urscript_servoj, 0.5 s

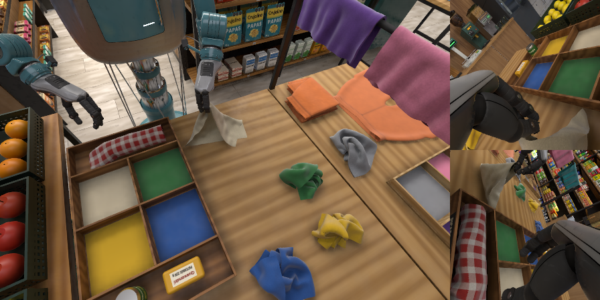R joints 24 71 -53 134 23 -38 20, 383 -216 913, 32 -5 -95, 61 77 17, 54, tips 15 12 125, 21 81 126, 4 82 125. L joints 13 7 -15 119 18 -77 -9, 465 113 915, 15 -8 -99, -85 49 -17, 0, tips 16 -38 125, 23 -50 125, 4 -47 124. Torso joints 353. Base. Camera 889 -32 1379, -47 25 -85, 42 91 4
servoj([0.4222, 1.2437, -0.9315, 2.3460, 0.3999, -0.6699, 0.3538]) # right
rq_move(111) # right
set_thumb([0.015, 0.012, 0.125]) # right
set_index([0.021, 0.081, 0.126]) # right
set_middle([0.004, 0.082, 0.125]) # right
servoj([0.2238, 0.1278, -0.2580, 2.0700, 0.3153, -1.3525, -0.1509]) # left
rq_move(255) # left
set_thumb([0.016, -0.038, 0.125]) # left
set_index([0.023, -0.050, 0.125]) # left
set_middle([0.004, -0.047, 0.124]) # left
set_torso([0.353])
set_base([0.000, 0.000, 0.0000])

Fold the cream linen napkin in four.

servoj([0.4837, 1.0288, -0.9889, 2.3680, 0.3429, -0.8839, 0.2763]) # right
set_index([0.021, 0.082, 0.126]) # right
servoj([0.3309, 0.2739, -0.2022, 2.0777, 0.6312, -1.3829, -0.2415]) # left
set_thumb([0.017, -0.059, 0.117]) # left
set_index([0.019, -0.034, 0.118]) # left
set_middle([0.004, -0.043, 0.122]) # left
